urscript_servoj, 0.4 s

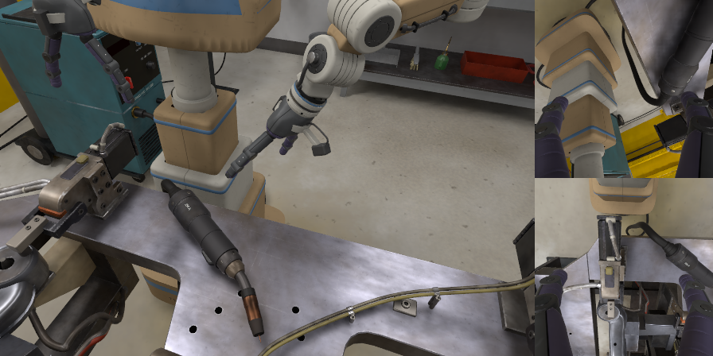R joints 115 -14 -97 75 -83 26 89, 347 18 1093, 0 0 -100, 0 100 0, 126, tips 0 -74 146, 0 74 147. L joints 56 77 -65 125 -66 6 -71, 281 300 960, 4 -46 -89, 89 -39 24, 126, tips 0 75 146, 0 -74 147. Torso joints 578. Camera 747 469 1392, -68 -23 -70, -33 95 1
servoj([2.0021, -0.2496, -1.6983, 1.3089, -1.4529, 0.4558, 1.5596]) # right
rq_move(0) # right
set_thumb([0.000, -0.074, 0.146]) # right
set_index([0.000, 0.074, 0.147]) # right
servoj([0.9846, 1.3416, -1.1397, 2.1877, -1.1479, 0.1056, -1.2367]) # left
rq_move(0) # left
set_thumb([0.000, 0.075, 0.146]) # left
set_index([0.000, -0.074, 0.147]) # left
set_torso([0.578])

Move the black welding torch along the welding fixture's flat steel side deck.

servoj([2.0061, -0.2510, -1.6958, 1.3079, -1.4553, 0.4590, 1.5600]) # right
servoj([1.3966, 1.0790, -1.5457, 2.1686, -1.2136, 0.0578, -1.0433]) # left
set_torso([0.576])
